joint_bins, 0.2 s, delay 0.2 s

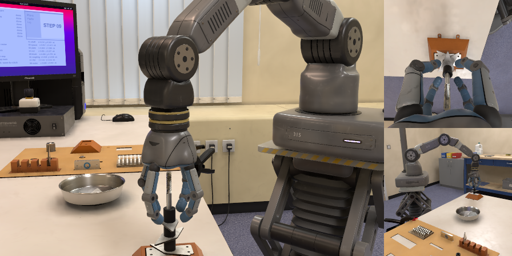R joints 9 60 68 -1 52 -101, 504 -76 99, -1 -1 -100, -4 100 -1, 40, tips 0 -27 123, 27 0 123, 0 27 123, -27 0 123. Torso joints 271. Camera 957 300 333, -79 -58 -18, -59 80 0

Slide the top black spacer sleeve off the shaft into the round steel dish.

128 128 128 128 128 128 39 128 137 128 118 128 128 128 119 128 138 128 128 128
